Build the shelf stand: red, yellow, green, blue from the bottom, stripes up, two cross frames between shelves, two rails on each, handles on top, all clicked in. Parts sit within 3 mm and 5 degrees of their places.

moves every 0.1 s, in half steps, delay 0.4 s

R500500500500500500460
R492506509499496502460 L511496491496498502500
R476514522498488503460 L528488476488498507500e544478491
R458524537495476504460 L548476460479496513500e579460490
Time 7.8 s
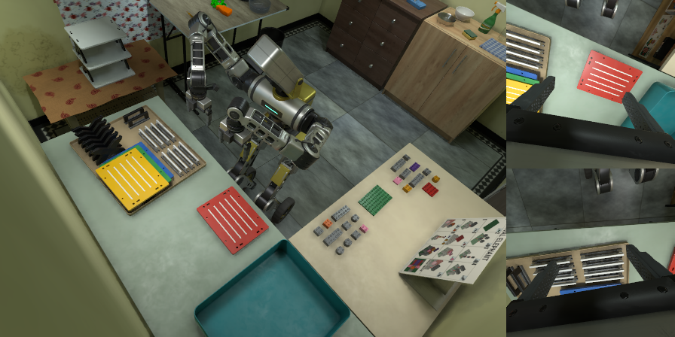C554 R472770504500600500575500434110e468700575 L511741438500600500575500434110e573718420

R444532549492466504460 L564468447473494516500e605450493
R434540552487452506489 L574464439471492519500e620452500
R428542551483438508500 L579462435468492519500e628458510
R437538540483438508500e490646570 L570466441472492517500e609476513
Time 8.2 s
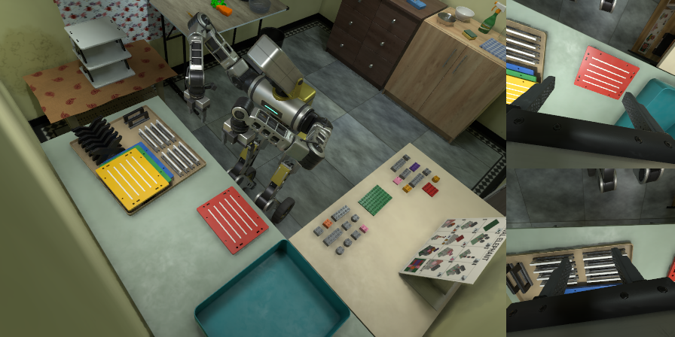C554 R469772507499600499579500439050e467702578 L515740434497600494576499435110e577717419

R455528525487448506500e492640538 L555474453477494513500e578496506
R465522513489456505500e488650507 L547478459481496511500e557508502
R465522513489456502500e496642492 L544478462482496509500e555512500
R456528519486446500500e510618492 L557470454477494513500
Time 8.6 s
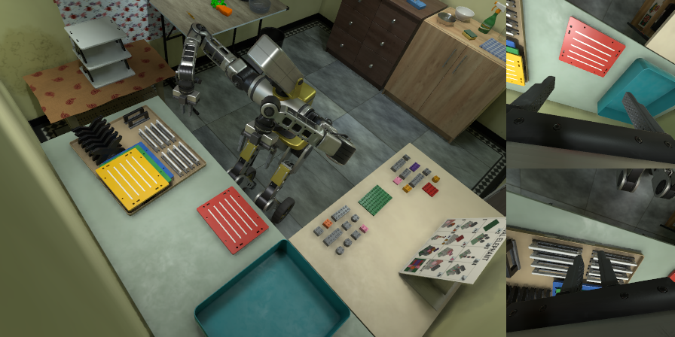C554 R455780518498599487596499473024e463725595 L531732421484594471580496440110e601707419

R445534521482434498500e515582496 L573464441471492519500
R433542521482430495500e509532501 L582460434468492519500
R427546516483432493500e492486494 L582458434466492518500
R429542513487446494500 L574460439469492518500
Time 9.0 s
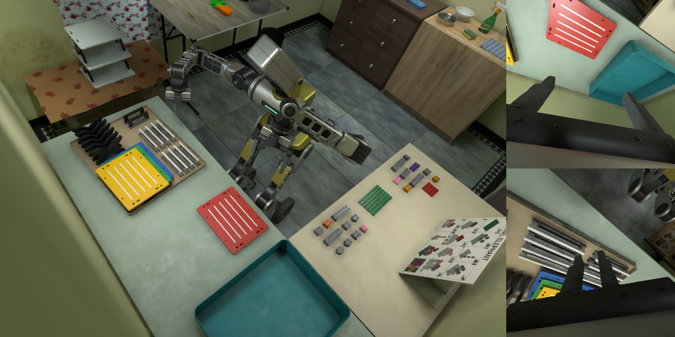C554 R447785521502597477600499507024e461756599 L541727412477587457582494444110e616707420

R434536509489460495500 L571464444472492517500
R442530505492472497500 L572464442472492517500
R455524499495480497500e482526459 L577460438469492518500
R471516497498488499500e487512472 L583456437468492519500
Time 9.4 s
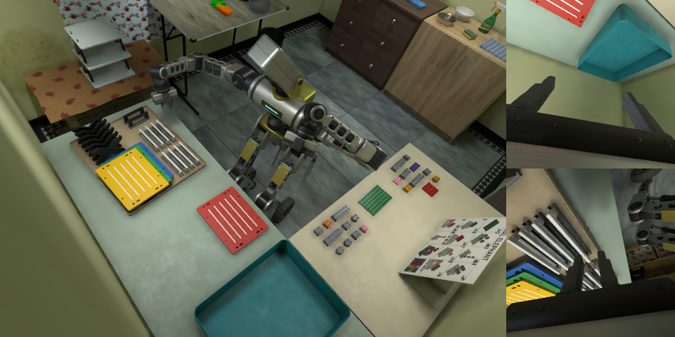C554 R433795525521593469584499554024e462765598 L558718399468571437586494450110e634716421

Re495502489 L585456437467492521500
L581456439468492519500
L578458444469492518500
L565466452473492516500
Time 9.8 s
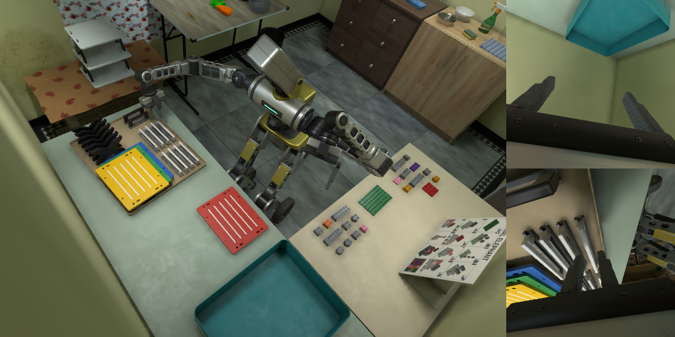C554 R422801526530590469572500570024e458767591 L574710386464551422590495456110e647728424

L550476464479494513500
L530484479487496508500
L513492492
hold
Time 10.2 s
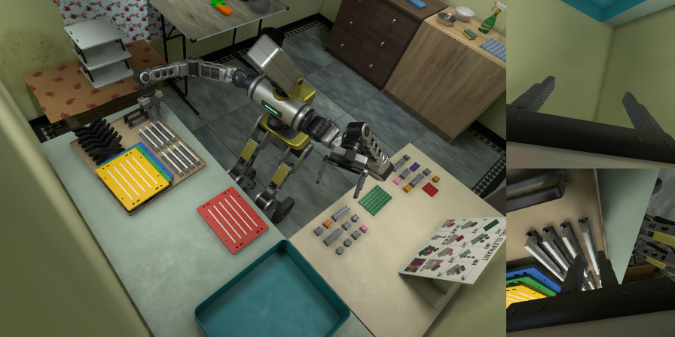C554 R421801526530591470571500570024e457767589 L591701374463526411592499462110e656741428

hold
hold
hold
R507508493
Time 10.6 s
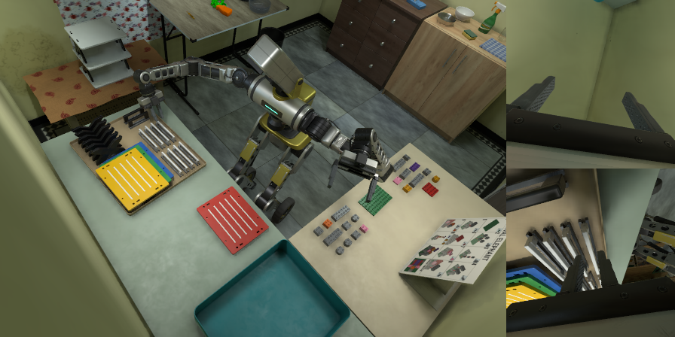C554 R421801526530591470571500570024e457767589 L597698370464517408593500464110e659746431

R517518482
R524526475
R525530473
R524530475
R520528480
R516524484
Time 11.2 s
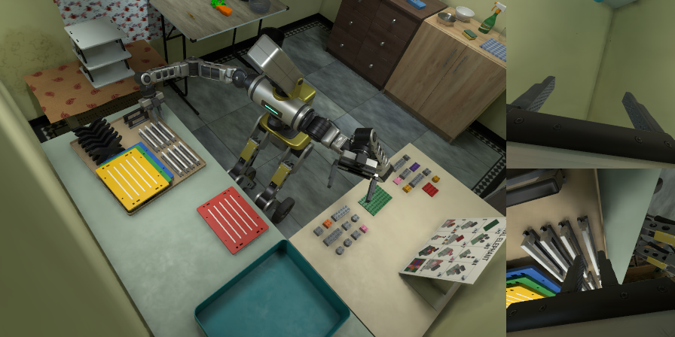C554 R423803524530591470571500570024e457768589 L597698370464517408593500464110e659746431

R513522487
R508512491
hold
R500500500
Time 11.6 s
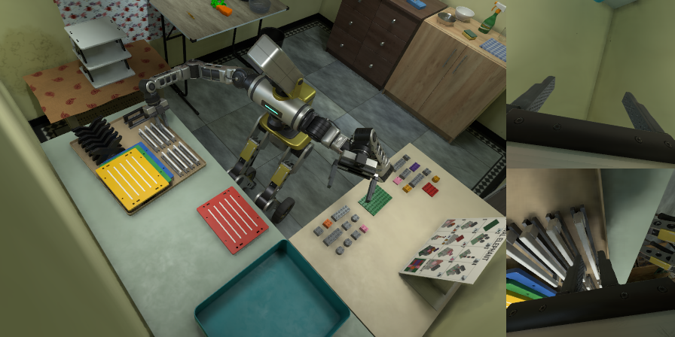C554 R428809519530591470571500570024e458771589 L597698370464517408593500464110e659746431

R499500502500500500476
hold
hold
R500500500
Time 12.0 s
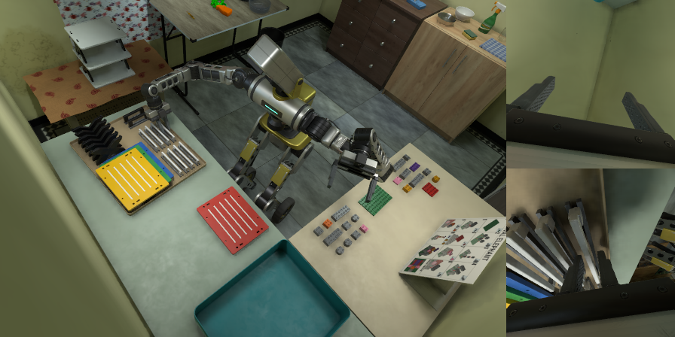C554 R429812517530591470571500570024e458772589 L597698370464517408593500464110e659746431

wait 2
R500476500
R501452498
R503426495
R513416487
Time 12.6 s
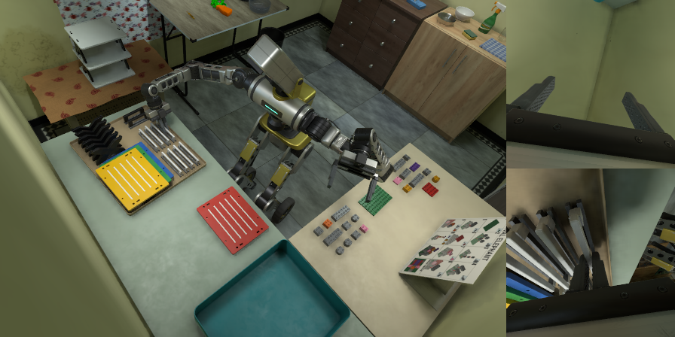C554 R429812517530591470571500570007e458772589 L597698370464517408593500464110e659746431

R534426467e486486481
R555450446e487494477
R569476433498502499500e488508468
R575494427
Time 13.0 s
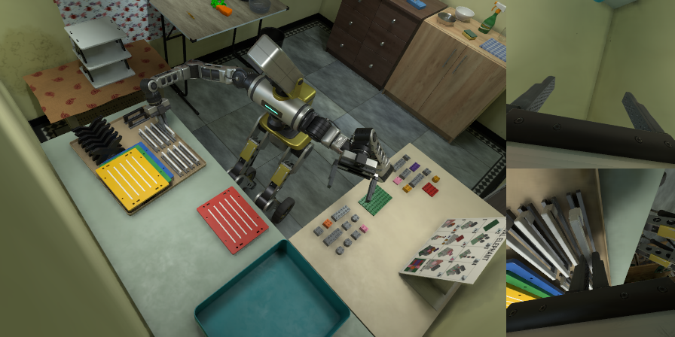C554 R430803517529591470571500570007e457770588 L597698370464517408593500464110e659746431

R578504427
R578506427
R576504426500502500500
R575504427
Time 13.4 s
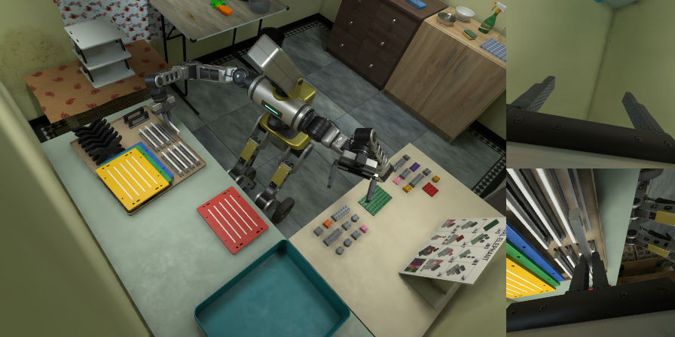C554 R440791507529591470572500570007e454769583 L597698370464517408593500464110e659746431

R575504427
R575504427498502499500
R576504426
R578504427500502500500
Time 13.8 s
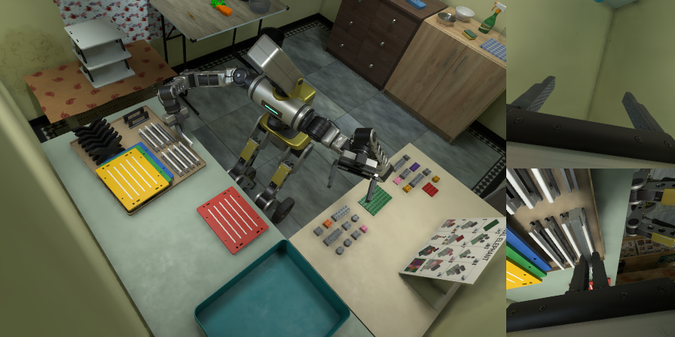C554 R457792491529591470572500569007e453775571 L597698370464517408593500464110e659746431

R578502427500502500500
R575502427
R575504427498504499500
R575504427
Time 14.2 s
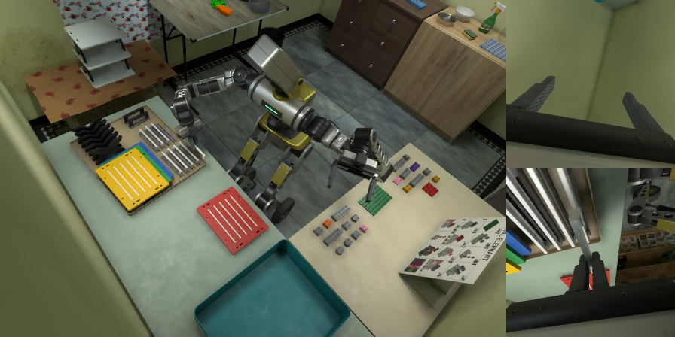C554 R473793475529591469573500568007e453780554 L597698370465517408593500464110e659746431

R575504427
R575504427500502500500
R578504427
R576502426499502502500
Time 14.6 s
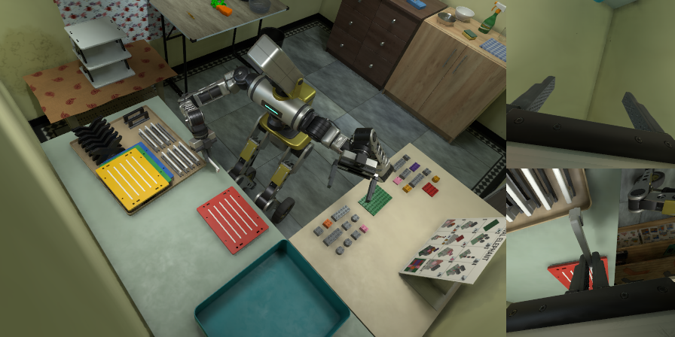C554 R489794460528591469575500567007e457783535 L597698370465517408593500464110e659746431

R575504427
R575504427498502499500
R575504427498502499500
R575504427
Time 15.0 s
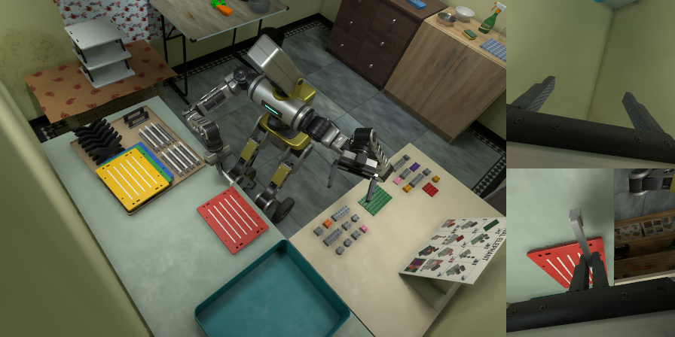C554 R505795444528591469575499566007e465782517 L597698370465517408593500464110e659746431

R569514433
R559526443
R536536464
R514538486
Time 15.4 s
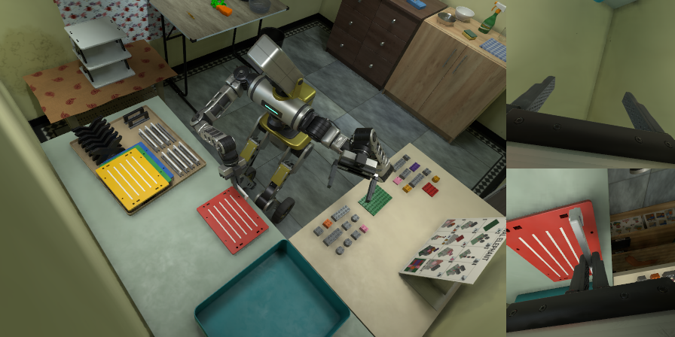C554 R524796426527591468576499565007e480778499 L597698370465517408593500464110e659746431

R501526496
hold
hold
R499500502
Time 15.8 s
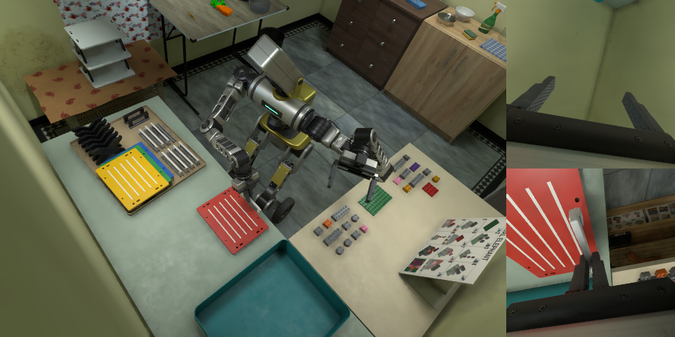C554 R534800417527591468576500565007e488777493 L597698370465517408593500464110e659746431

hold
R499508502
R500514500
R500518500
R500518500
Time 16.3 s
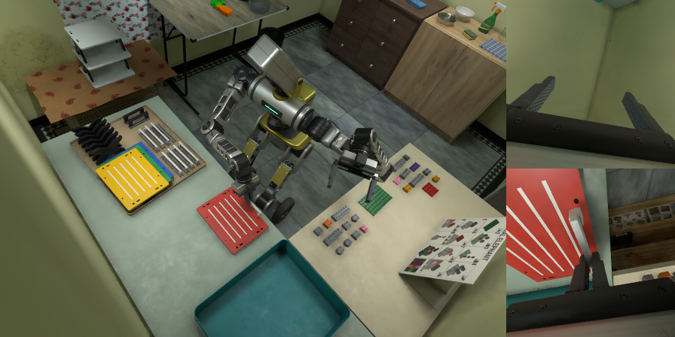C554 R534804416527591468576500565007e488779494 L597698370464517408593500464110e659746431

R497516501500502500500
R498512499
R500510500
R502510501
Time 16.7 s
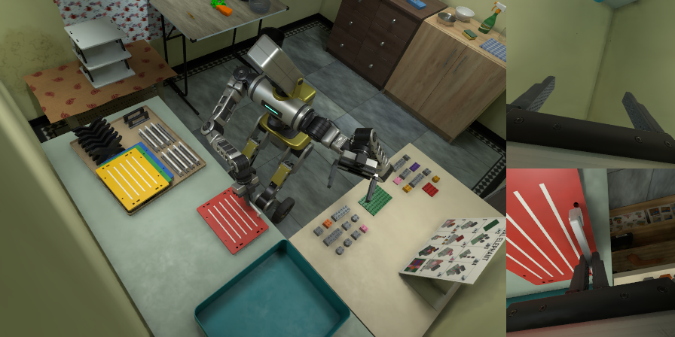C554 R534807416527591468576500565007e488780494 L597698370464517408593500464110e659746431

R500512500
R500512500
R500510500
R500508500
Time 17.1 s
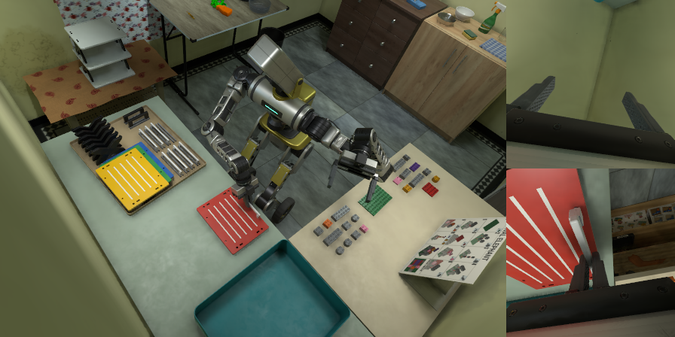C554 R534809416527591468577500564007e488781495 L597698370464517408593500464110e659746431

R500508500
hold
hold
R500500500
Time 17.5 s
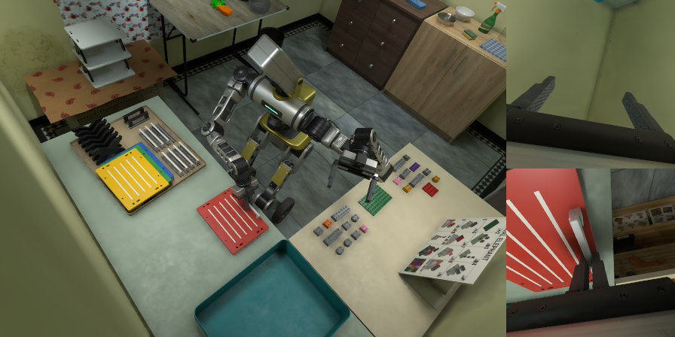C554 R534811416527591467577500564007e488782496 L597698370464517408593500464110e659746431

hold
hold
hold
R500500500500500500517
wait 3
R500492500
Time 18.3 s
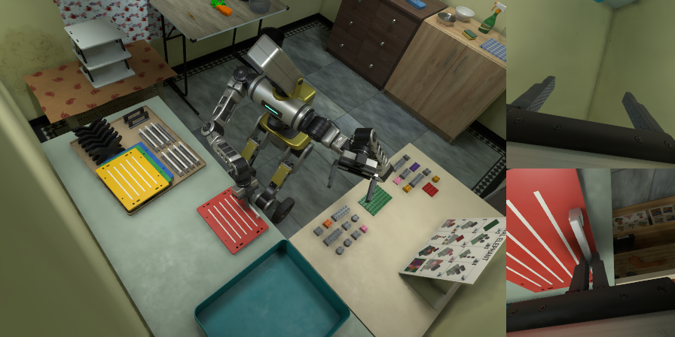C554 R534811416527591468577500564007e488782496 L597698370464517408593500464110e659746431

R499474502
R490454508
R473438523
R452440540502500501500
R435464558503498502500
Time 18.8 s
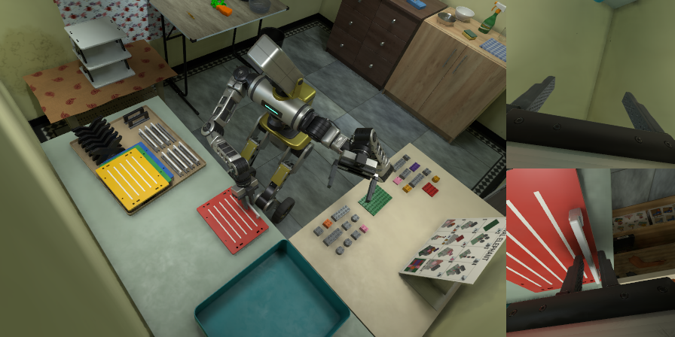C554 R534811416527591468577500564024e488782496 L597698370464517408593500464110e659746431

R421486568505498503500
R416500572507498504500
R416504572507498504500
R418506573508498506500
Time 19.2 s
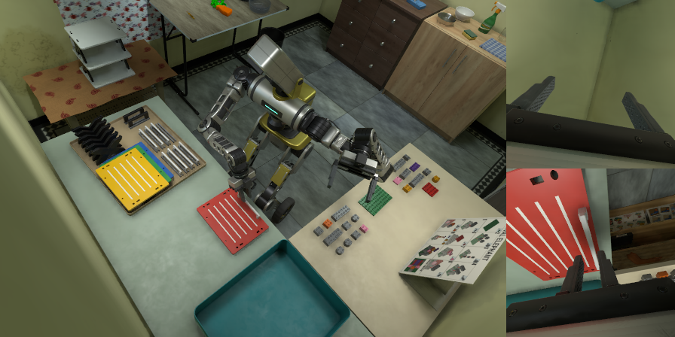C554 R529800421527591468577500564024e483779497 L597698370464517408593500464110e659746431

R415506573508498506500
R415506573510498507500e442482572
R415506573510498507500e443472575
R418504573509498508500e450470575
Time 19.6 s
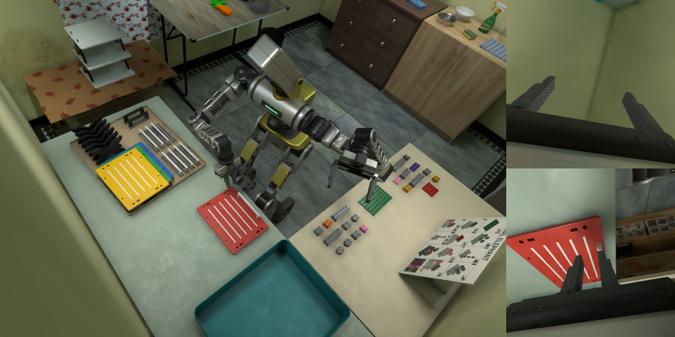C554 R512798436525593471576500565024e470781509 L597698370464517408593500464110e659746431

R418506573511498509500e456466577
R415504573511498509500e465470575
R415504573511498509500e473478573
R418504573512498508500
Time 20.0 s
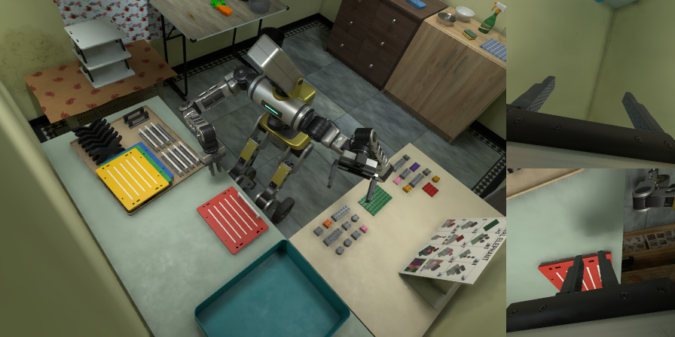C554 R494799451520595477575500566024e459778524 L597698370464517408593500464110e659746431

R416502572511498509500
R415504573511498509500
R415504573509496508500
R416504572509498508500
